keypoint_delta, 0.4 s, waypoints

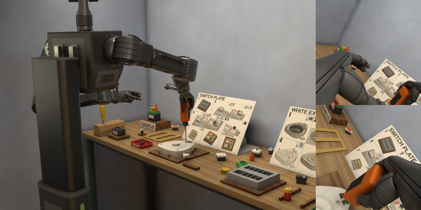R 127 439 2055, -2 100 -1, 38 2 92, 36, tips 12 18 104, 18 67 107, 2 66 105, -11 65 102, -23 66 92. L -106 358 2020, 96 25 9, 7 7 -99, 70, tips 12 2 104, 20 -81 105, 5 -81 105, -8 -34 55, -18 -33 50. Base. Camera 669, -1 20 98, 100 3 0

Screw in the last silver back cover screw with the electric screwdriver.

R500509500507501514495500485t500531489i500494499m502479492r501496499l500500500 L500500500501500496500500505t500500500m500500500r500500499l500500500 B500500500
